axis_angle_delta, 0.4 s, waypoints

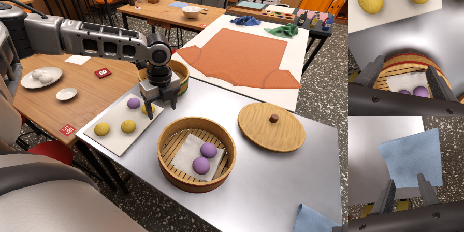R 343 -261 876, 2 17 -99, -6 -98 -17, 40. L 414 280 922, -1 0 -100, 89 -45 0, 77. Base. Head 32 48. Camera 107 42 1323, 57 35 -74, 53 -85 0

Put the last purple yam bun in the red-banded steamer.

right position: 0.0 0.0 0.0; rotation: -0.98 0.15 -0.10 0.1
left position: 4.2 15.2 -1.6; rotation: 0.00 0.00 1.00 16.8; gripper: 7.4
base: 0.0 0.0 0.0
head: -0.1 0.0
